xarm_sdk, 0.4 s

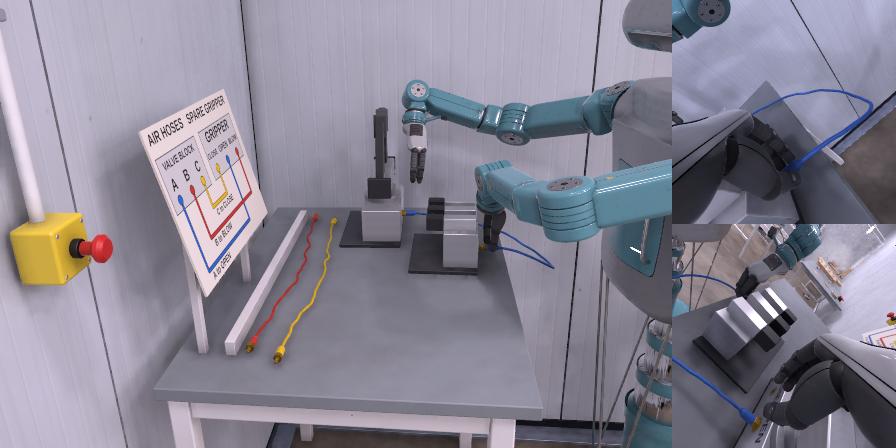R 513 -421 1037, 5 -1 -100, 14 99 0, 26, tips 15 26 125, 21 67 126, 4 67 125. L 372 -167 936, 2 0 -100, 17 99 0, 10, tips 15 -36 123, 21 -60 125, 4 -61 124. Base. Camera 735 1157 1520, 0 -93 -36, -100 2 -5
right.set_servo_cartesian([513.2, -421.3, 1036.7, -179.9, 3.2, 171.7])
right.set_gripper_position(232)
right.move_thumb(14.7, 25.9, 124.6)
right.move_index(21.1, 67.1, 125.6)
right.move_middle(4.1, 67.2, 125.4)
left.set_servo_cartesian([372.3, -166.7, 936.4, 179.8, 1.0, 170.3])
left.set_gripper_position(86)
left.move_thumb(15.5, -35.5, 123.3)
left.move_index(20.8, -59.8, 124.7)
left.move_middle(3.9, -60.6, 124.5)
base.move(0.0, 0.0, 0.0)

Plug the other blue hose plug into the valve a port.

right.set_servo_cartesian([513.3, -421.3, 1036.5, -179.9, 3.2, 171.7])
right.move_thumb(14.8, 25.9, 124.6)
right.move_index(21.1, 67.2, 125.6)
right.move_middle(4.0, 67.3, 125.4)
left.set_servo_cartesian([375.6, -166.3, 936.2, 179.8, 1.0, 170.3])
left.set_gripper_position(0)
left.move_thumb(16.5, -50.5, 118.3)
left.move_index(20.6, -50.4, 121.7)
left.move_middle(4.1, -56.6, 122.9)
